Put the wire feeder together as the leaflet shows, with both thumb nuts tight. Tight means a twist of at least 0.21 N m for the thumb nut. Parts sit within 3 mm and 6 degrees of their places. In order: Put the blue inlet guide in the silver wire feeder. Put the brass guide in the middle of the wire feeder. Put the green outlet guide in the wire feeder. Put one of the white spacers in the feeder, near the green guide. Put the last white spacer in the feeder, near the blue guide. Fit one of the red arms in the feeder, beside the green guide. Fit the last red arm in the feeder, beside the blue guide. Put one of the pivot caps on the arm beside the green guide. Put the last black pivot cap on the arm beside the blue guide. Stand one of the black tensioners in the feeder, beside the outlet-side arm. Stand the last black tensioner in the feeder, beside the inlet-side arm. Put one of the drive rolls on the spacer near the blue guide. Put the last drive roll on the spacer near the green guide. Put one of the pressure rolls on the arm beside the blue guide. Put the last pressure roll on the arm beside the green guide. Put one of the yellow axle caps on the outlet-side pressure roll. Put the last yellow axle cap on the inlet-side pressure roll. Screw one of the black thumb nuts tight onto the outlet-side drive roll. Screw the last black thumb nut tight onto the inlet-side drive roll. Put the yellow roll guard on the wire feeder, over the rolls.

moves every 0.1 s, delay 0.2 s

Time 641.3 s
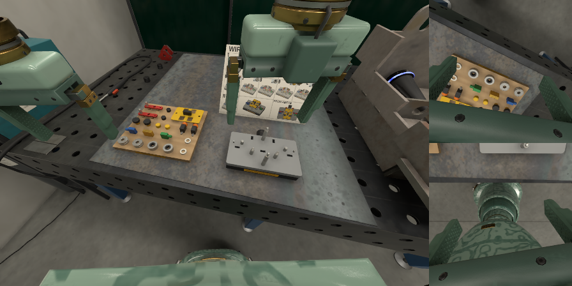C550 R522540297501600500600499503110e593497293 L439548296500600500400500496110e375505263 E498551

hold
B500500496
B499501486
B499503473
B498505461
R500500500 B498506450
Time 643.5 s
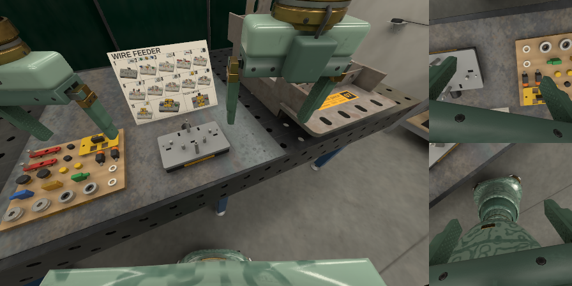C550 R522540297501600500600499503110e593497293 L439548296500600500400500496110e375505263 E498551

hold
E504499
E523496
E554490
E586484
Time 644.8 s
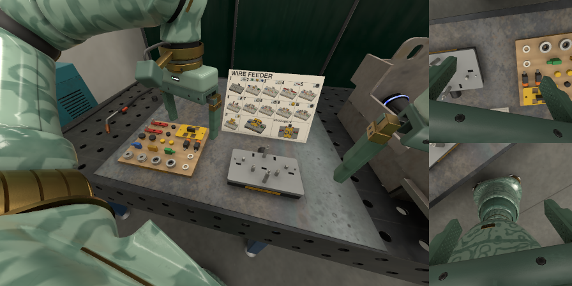C543 R555542270501600499582499443110e610499224 L488550318500600500417500556110e417507329 E535544

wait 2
R501500499 L493504504500503500460
R502500498 L486509509500507500460
R504499496 L476516515500511500460
R506499495 L468521520500514500460
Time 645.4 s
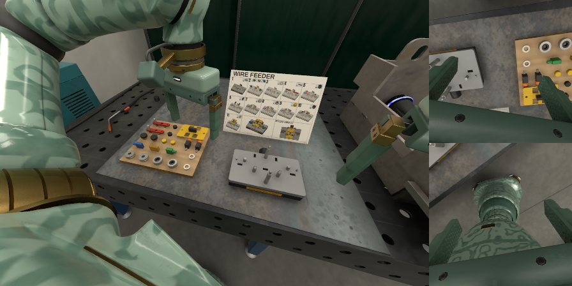C543 R556542270500600499582499443110e610499224 L487551319500600500419500558092e416509329 E535544

R508500493 L463524523500517500476
R509500492 L461526524501518500500
R511499492 L460526525501518501500
R512499491 L460526525501518501500
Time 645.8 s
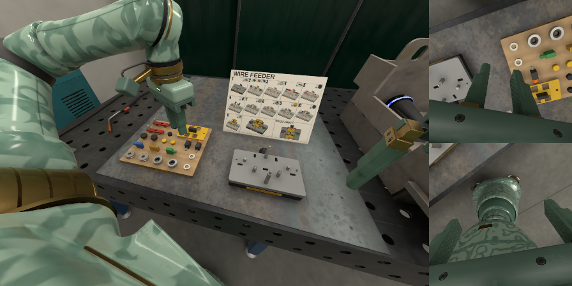C543 R559542267500600500582499443110e612500220 L475559327501600499433501574028e404522326 E535544

R513500490 L460526525500518501500
R513500490 L460526525500519501500
R513500490 L461526525501519501500
R514500490 L460526525501518501500
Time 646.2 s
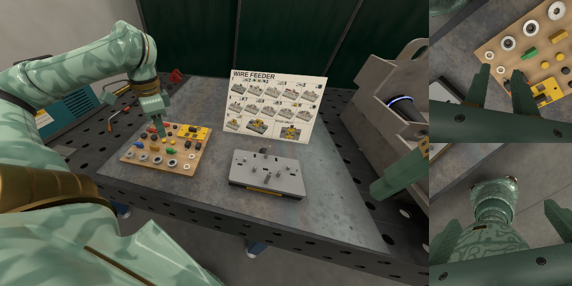C543 R563542264500600500582500443110e615501214 L459570337501600499452501588028e390535316 E535544

R513499490 L460526525501518500500e488516479
R512499491 L460526526501518500500e491516483
R511500491 L460526526501519500500e494514487
R511500492 L461527525501519501500e496513490
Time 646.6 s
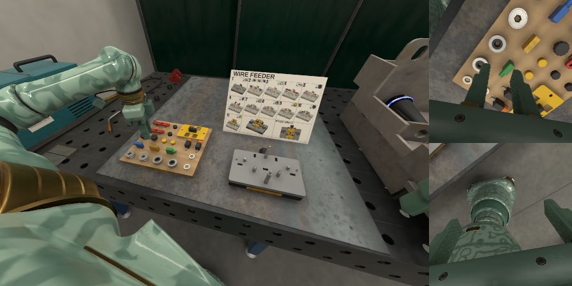C543 R570542260500600500582500443110e617503207 L440583349501600499482501598028e383542306 E535544

R509500493 L463526524501517501500
R507499495 L465523523501516500500
R505499496 L473517518501512500500
R503500497 L482511512501508500500
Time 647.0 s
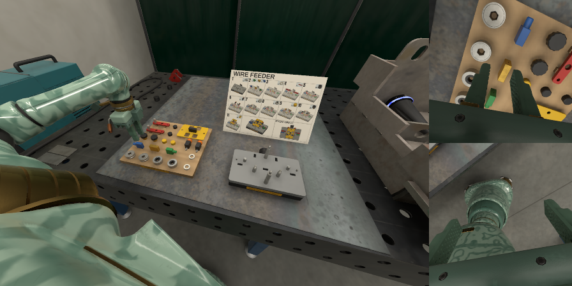C543 R574542256500600500582500443110e619504201 L423595360500600499510501600028e381548302 E535544

L491505506501504501500
hold
hold
R500499500
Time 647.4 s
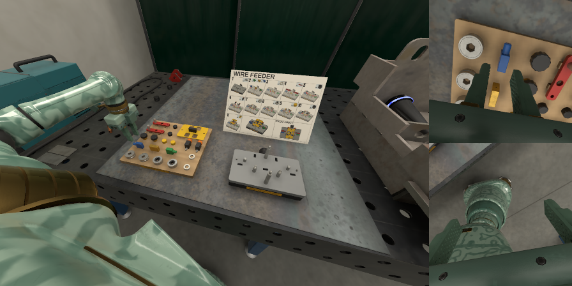C543 R576542255500600500582499443110e619505200 L414600366500600500523500597028e381549302 E535544

hold
L501503501
L501510502
L501517502
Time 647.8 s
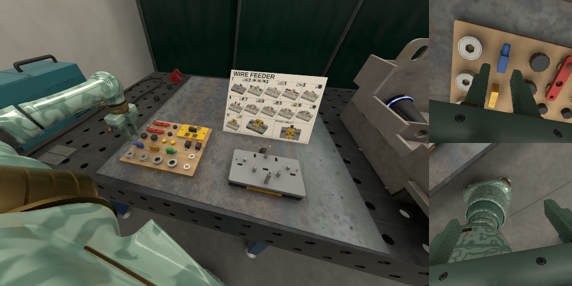C543 R576542255500600499582499443110e619504200 L414600366500600500523500597028e381549302 E535544

L501522502501500500500
L501522502
L500519501e500496501
L500512500e500493502
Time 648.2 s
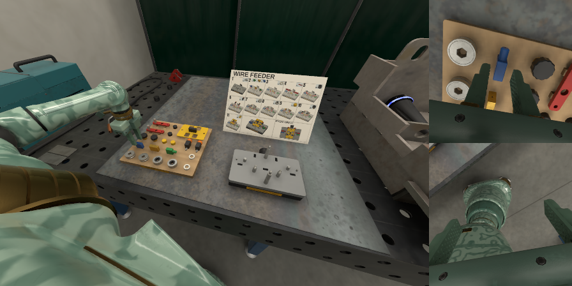C543 R576542255500600499582499443110e619504200 L415607367499600500523500597028e382548303 E535544

L500505499
hold
L500499500
L500499500500500500479
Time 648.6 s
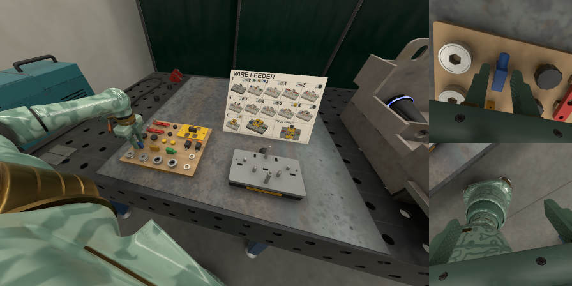C543 R576542255500600499582499443110e619504200 L415613367499600501523499597028e382546303 E535544

hold
hold
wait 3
L500487500
L502475500
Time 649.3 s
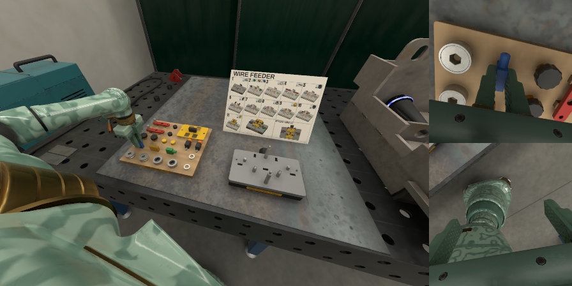C543 R576542255500600499582499443110e619504200 L415613367499600501523500597013e382546304 E535544

L510472497
L521474494
L535482491
L546490488
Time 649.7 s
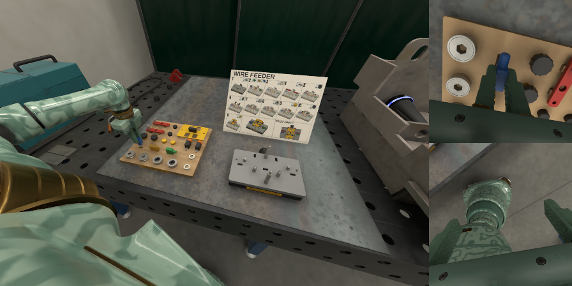C543 R576542255501600499582499443110e619504200 L417605367500600501523499597013e382546303 E535544

L551494487
L551496486
L551497486
L551497487
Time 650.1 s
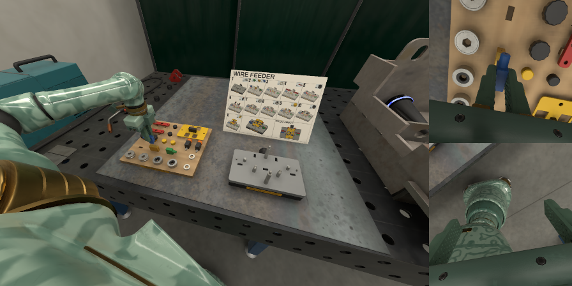C543 R576542255501600499582499443110e619504200 L435599362499600501523499597013e385541309 E535544

L551497487e525485528
L552497486e529482528
L552496486e534481528
L551497487e538482526
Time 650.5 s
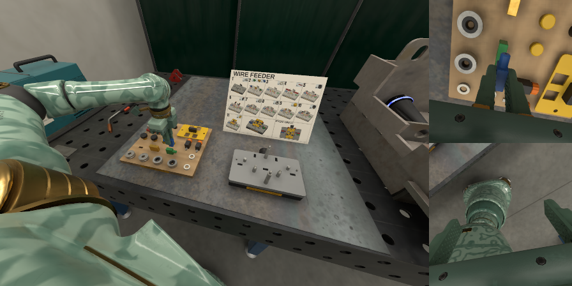C543 R576542255501600499582499443110e619504200 L455599357499600501523500597013e395536321 E535544

L551497487
L551497487
L551496487
L552496487
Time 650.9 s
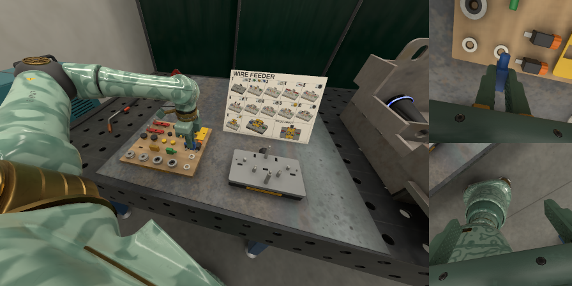C543 R576542255501600499582499443110e619504200 L480597350499600500523500597013e412528332 E535544

L552497487
L551497487
L549497487
L545497488
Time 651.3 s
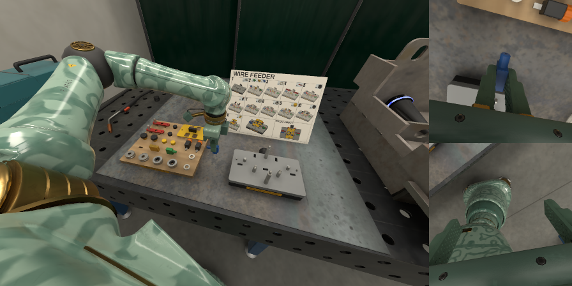C543 R576542255501600499582499443110e619504200 L500596345499600500523500597013e433523340 E535544

L535497492
L523498495
L511498498
L503499499
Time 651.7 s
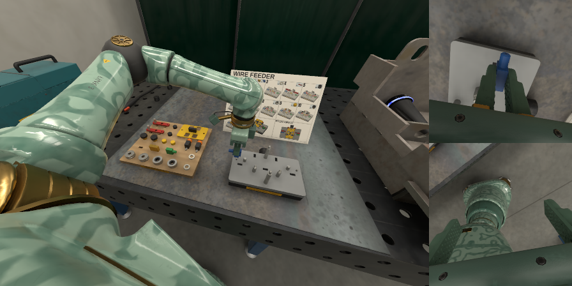C543 R576542255501600499582499443110e619504200 L522595339499600500523500597013e452521341 E535544

hold
hold
L499504497e500500500
L499510494500501499500e502501500
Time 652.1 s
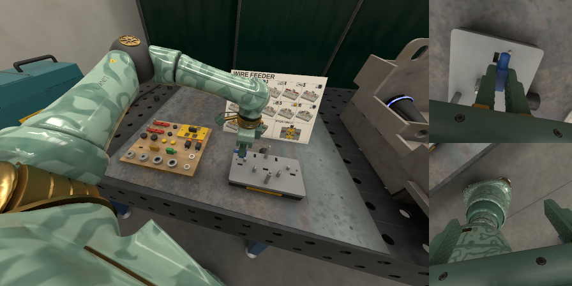C543 R576542255500600499582499443110e619504200 L525595338500600500523500597013e455521341 E535544

L499515495e501505501
L499518498e501510502
L500514500e501510502
L500508500
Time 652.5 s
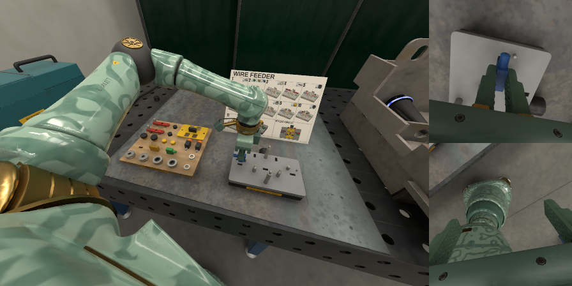C543 R576542255500600499582499443110e619504200 L525599337500600500524500597013e455522341 E535544

L500507499501500500500
L499507499
L499510500
L501510500
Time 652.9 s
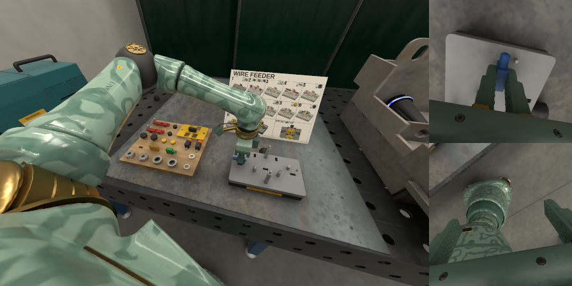C543 R576542255501600499582499443110e619504200 L525604337501600501524499597013e456525342 E535544

L500504500
L500502500
hold
hold
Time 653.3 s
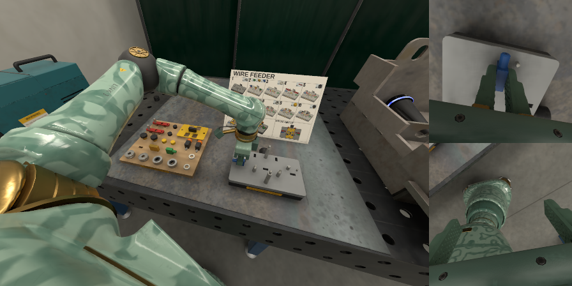C543 R576542255501600499582499443110e619504200 L525606337500600501524499597013e456526342 E535544

L500501500500500500510
L500500500500500500507
L500499500
L500497499
L500489499
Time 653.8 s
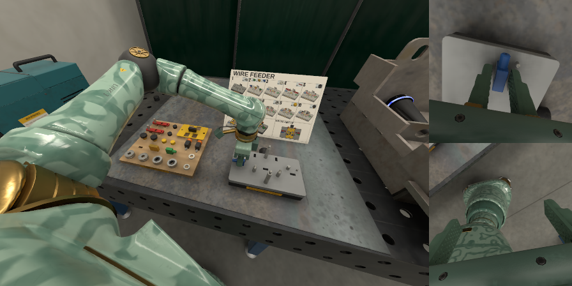C543 R576542255500600499582499443110e619504200 L524606336500600500524500597021e456526342 E535544

L498481500
L488480503
L476484507500500500508
L462493510
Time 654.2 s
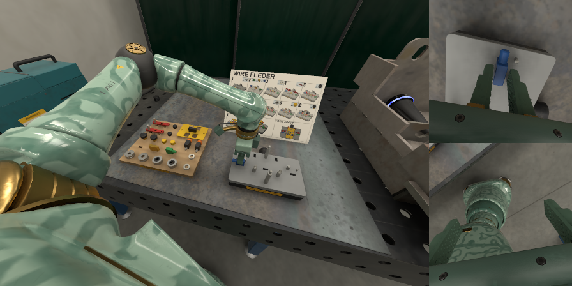C543 R576542255500600499582499443110e619504200 L524603336500600501524499597020e455524341 E535544

L451501513
L447505514
L447505515
L447505515
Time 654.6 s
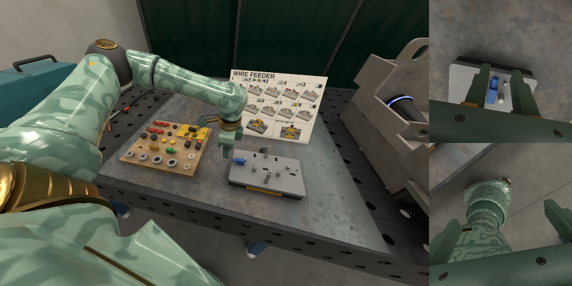C543 R576542255500600499582499443110e619504200 L509598341501600501524499597028e438523341 E535544

L447505515e451509482
L446505515
L446505514
L446506514
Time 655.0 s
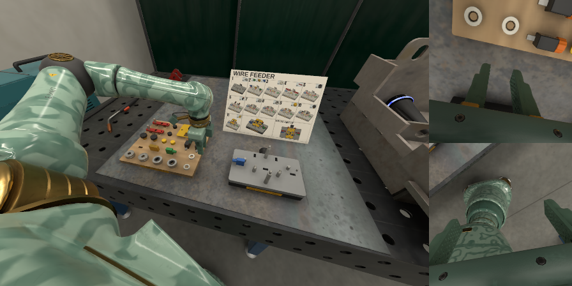C543 R576542255500600499582499443110e619504200 L486601348501600501524499597028e416528335 E535544

L447505515
L447505515
L447505515
L448505515
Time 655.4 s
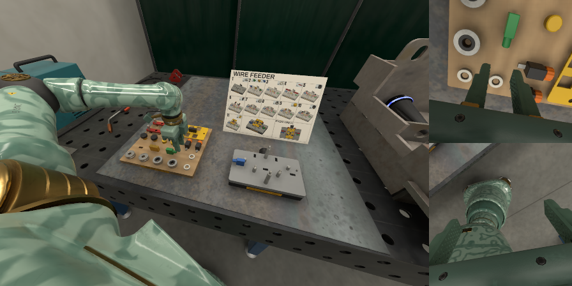C543 R576542255500600499582499443110e619505200 L462603354501600501524499597028e397535323 E535544

L452505514
L463505510
L476505507
L488503504
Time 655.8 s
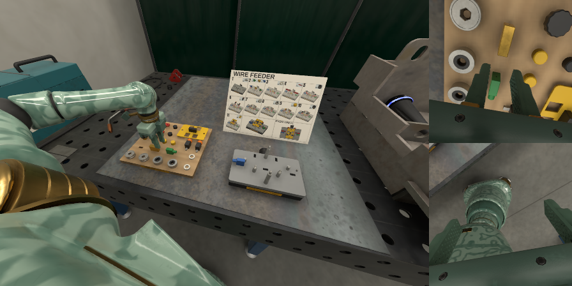C543 R576542255500600499582499443110e619505200 L443605360501600501524499597028e387541312 E535544

hold
hold
hold
hold
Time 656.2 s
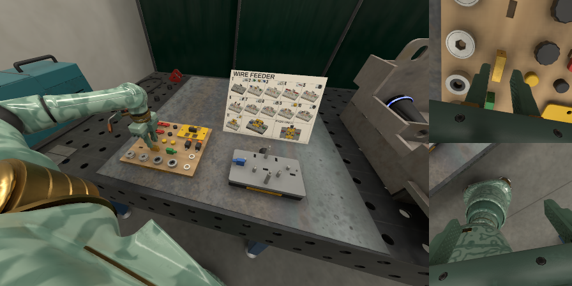C543 R576542255500600499582499443110e619505200 L434607363500600501524499597028e385542309 E535544

L500505499
L500512498
L500514498
L500513499
L499507500
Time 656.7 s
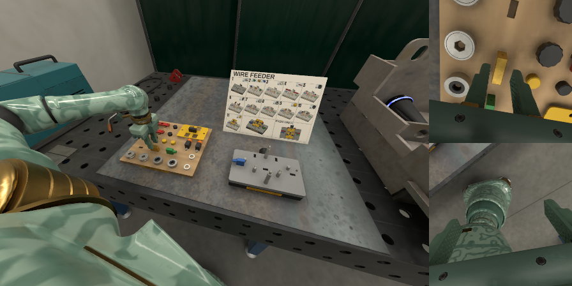C543 R576542255500600499582499443110e619505200 L434610363500600501524499597028e385542309 E535544

L499502499
L500500499
L500500500500499500479
hold
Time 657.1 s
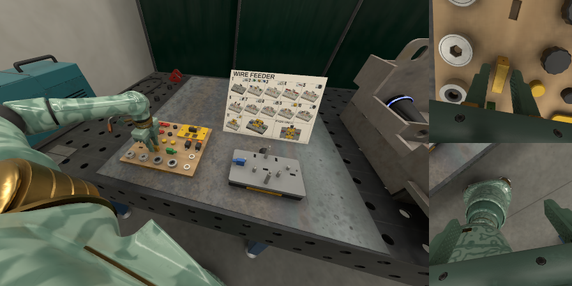C543 R576542255500600499582499443110e619505200 L434613362500600501524499597028e386542310 E535544

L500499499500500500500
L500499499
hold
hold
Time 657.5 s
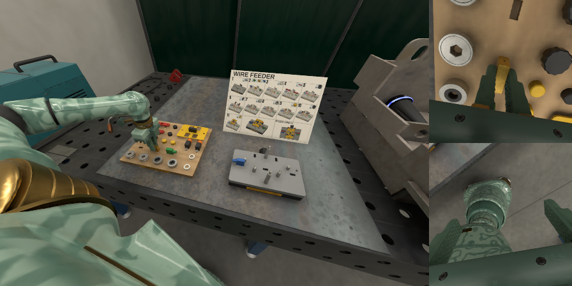C543 R576542255500600499582499443110e619505200 L434614362500600501523499597013e386542310 E535544

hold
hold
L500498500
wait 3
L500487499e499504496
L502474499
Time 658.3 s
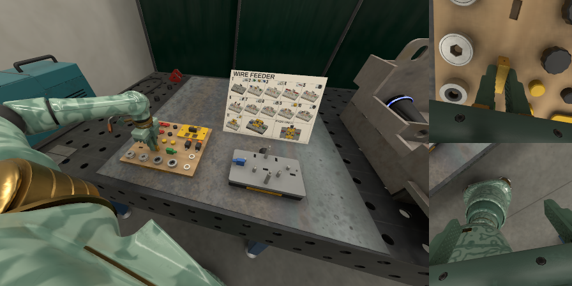C543 R576542255500600499582499443110e619505200 L434613362500600501523499597013e386542310 E535544

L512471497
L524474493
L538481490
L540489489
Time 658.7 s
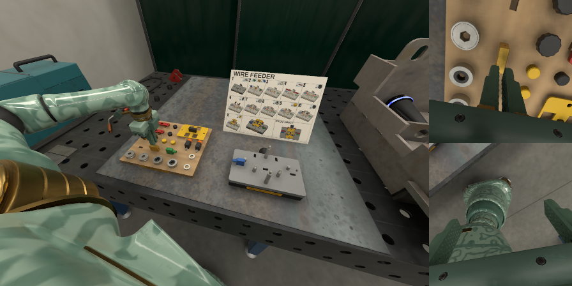C543 R576542255501600499582499443110e619504200 L437603361500600501523499597004e385542309 E535544

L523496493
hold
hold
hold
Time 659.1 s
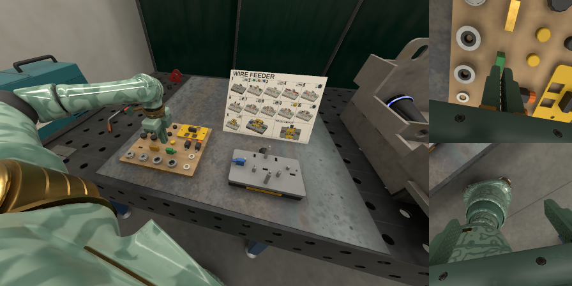C543 R576542255500600499582499443110e619504200 L450599358500600501523499597004e390538316 E535544

hold
L493503502500500500524
L483507504
L473512507
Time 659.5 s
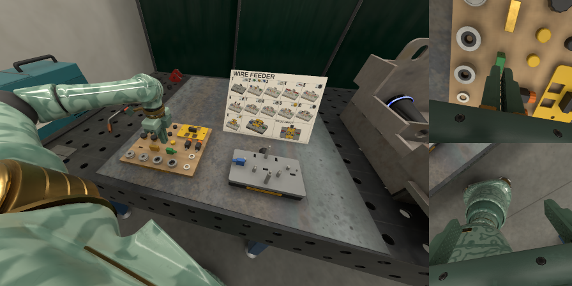C543 R576542255500600499582499443110e619504200 L449599358500600501524499597006e390538316 E535544

L468515508
L472513507
L480510505
L490506502
